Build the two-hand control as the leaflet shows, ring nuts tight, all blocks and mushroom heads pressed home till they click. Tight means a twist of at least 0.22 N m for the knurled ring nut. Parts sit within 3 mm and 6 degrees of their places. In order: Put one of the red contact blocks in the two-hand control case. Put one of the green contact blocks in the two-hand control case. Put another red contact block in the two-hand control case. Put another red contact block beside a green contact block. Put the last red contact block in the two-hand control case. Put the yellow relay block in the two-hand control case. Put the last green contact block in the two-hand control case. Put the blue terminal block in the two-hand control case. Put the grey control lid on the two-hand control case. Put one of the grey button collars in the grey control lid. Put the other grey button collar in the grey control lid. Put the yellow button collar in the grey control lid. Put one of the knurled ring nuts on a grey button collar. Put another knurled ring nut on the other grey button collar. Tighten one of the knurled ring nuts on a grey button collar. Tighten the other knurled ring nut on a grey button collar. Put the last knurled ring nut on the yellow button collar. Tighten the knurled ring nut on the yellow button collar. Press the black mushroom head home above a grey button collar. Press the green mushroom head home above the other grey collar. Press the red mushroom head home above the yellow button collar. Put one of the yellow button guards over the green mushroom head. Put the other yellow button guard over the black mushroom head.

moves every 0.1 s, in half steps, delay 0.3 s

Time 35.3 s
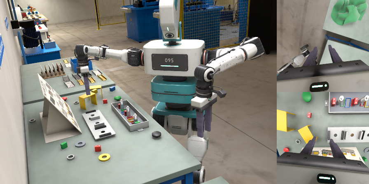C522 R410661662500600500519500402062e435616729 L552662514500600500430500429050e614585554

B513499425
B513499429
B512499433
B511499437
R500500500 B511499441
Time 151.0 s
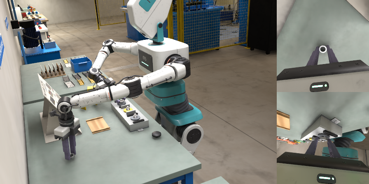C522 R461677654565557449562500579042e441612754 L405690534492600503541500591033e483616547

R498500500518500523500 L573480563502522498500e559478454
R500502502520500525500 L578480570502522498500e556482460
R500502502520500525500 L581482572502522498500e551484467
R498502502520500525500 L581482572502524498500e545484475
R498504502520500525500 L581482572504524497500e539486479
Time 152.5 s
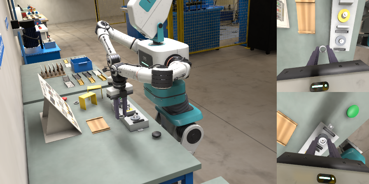C522 R460679655503600497562500579042e437575721 L466671588494600507586501551033e516599523

L536530533502512498500
L515530516
L505520505
L500510502
hold
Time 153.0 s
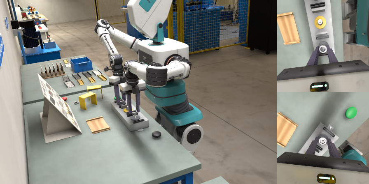C522 R460679655500600500562500579042e437572715 L481674602497600508593500537033e510597526

hold
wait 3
L498504500
L500508500
L500512500
L500514500
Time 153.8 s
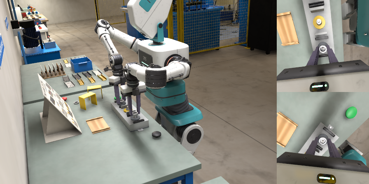C522 R460679655500600500562500579042e437572715 L482676602497600509593500537033e510599526

L500514500
L500510500
hold
hold
L498506498500500500510
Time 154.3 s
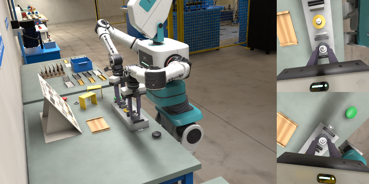C522 R460679655500600500562500579042e437572715 L482679602497600509593500537033e509601526

L498506498500500500508
hold
hold
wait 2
R500500500500476500500 L502498500494500499500
R500500500500434500500e496508503 L501498496485500494500
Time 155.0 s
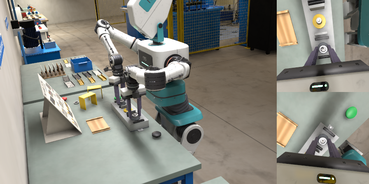C522 R460679655500600500562500579042e437572715 L481679602497600509593500537041e509601526

R500500500500406500500 L501498496487478492500
R500500502500396500500 L502498498493436495500e484484513
R500500500500396500500 L502500500498410500500
R500502500500396500500 L500500500500402500500
R500500500500396500500e494514503 L500500500500400500500
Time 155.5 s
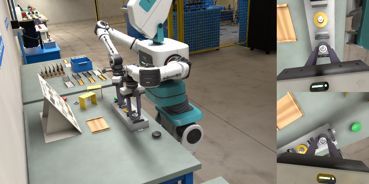C522 R460679655500600500523500597042e436574716 L482679601500600501590500543041e504599530

R500500500500396502500 L500500500500400500500e500490502
R500500500500396502500 L500500502502402500500
R500500500500396500500 L500500500502402500500
R500500500500396500500e495514505 L500500500500400500500
R500500500500396500500 L500500500500400500500e499488506
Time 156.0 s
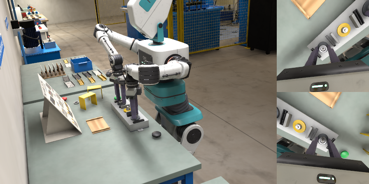C522 R460679655500600500424500565042e434579718 L482679601500600500511500599041e503597531

R500500500500396500500 L500500500500402500500
R500500500500396500500 L500500500500402500500
R500500500500396500500e496510501 L500500500500400500500
R500500500500396500500 L500500500502400500500
R500500500500396500500 L500500500502424500481
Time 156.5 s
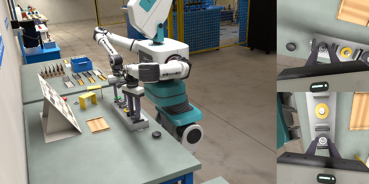C522 R460679655500600500404500471042e432584719 L482679601500600500426500567041e503595531

R500502500500396502500e496510501 L500500500500464500500
R500502500498396500500
R500500500500396500500e497508505
R498500500500396500500 L500500500
R500500500500396500500
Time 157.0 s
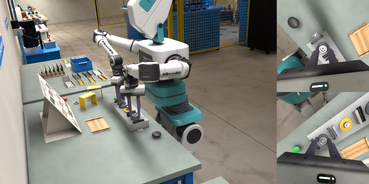C522 R460679655500600500464500407042e431587720 L482679601500600500400500509033e503594531

R500500500500396500500e498506502
R500500500498396500500 Le500494502
R500500500500396500500
R500500500500396500500
R500500500500396500500e498508502
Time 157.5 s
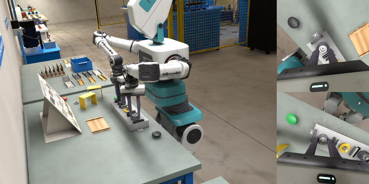C522 R460679655500600500567500425042e430590720 L482679601500600500400500509032e503594531

R500500500500396500500
R500500500500420500500
R500500500500462500500
hold
hold
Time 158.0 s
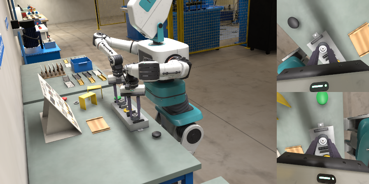C522 R460679655500600500599500513042e429593721 L482679601500600500400500509032e503594532

R500500500500500500479
hold
hold
hold
hold
hold
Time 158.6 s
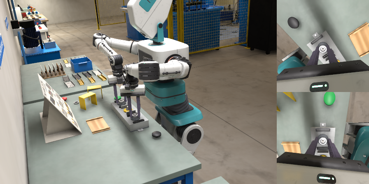C522 R460679655500600500597500523037e429593721 L482679601500600500400500509032e503593532

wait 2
R500500500500546500500e502492500 L500500500500546500500
R500500500500592500500 L500500500500592500500
R500500500500606500500 L500500500500606500500
R500500500500608500500e504488497 L500500500500606500500e500502498
R498500500500608500500 L500500500500606500500
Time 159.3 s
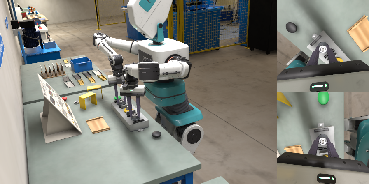C522 R460679655500600500600500499032e429593721 L482679601500600500406500533032e503594532

R498500500500608500500 L500500500500606500500
R498500500500608500500e504486497 L502500500500606500500
R498500500500608500500 L502500500500608500500
R498500500500608500500 L502500498500608500500
R496500501500608500500e504488499 L502500498500606498500e502502500
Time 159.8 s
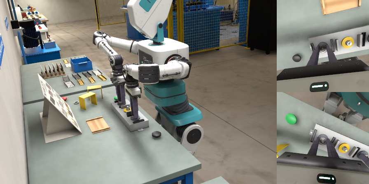C522 R461679655500600500550500414032e430591721 L482679601500600500479500598032e503596531

R496500503500608502500 L502500498498606498500
R496500503502608502500 L502500498498608500500
R496500503502608500500e506484497 L500500498500608500500
R498500502502610500500 L500500498498606500500
R498500502502608500500 L500500498498606500500e500500498
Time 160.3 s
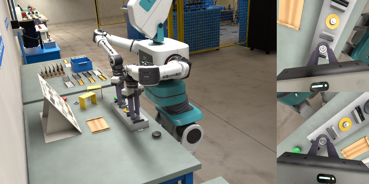C522 R461679655500600499452500412032e431587720 L482679602500600500573500569032e503598531

R499500504502608500500 L500500498498608500500
R499500504502608500500e505484495 L500500498500606500500
R499500504502608500500 L500500498500606500500
R499500504502608500500e507484495 L500500498498608502500e500502498
R501500504502608498500 L500500498498608502500
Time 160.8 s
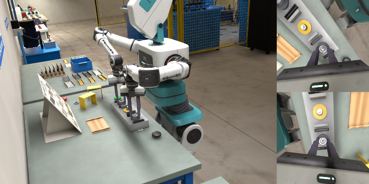C522 R460679655500600499400500497032e432584719 L482679602500600500596500473032e503599530

R501500504502608498500e508482497 L500500498500606500500
R501500504502608500500 L498500498500606500500
R501500504500608500500 L498500498500606500500e500502500
R500500502500608500500 L498500498500608500500
R502500502500608498500e511480492 L498500498500608502500
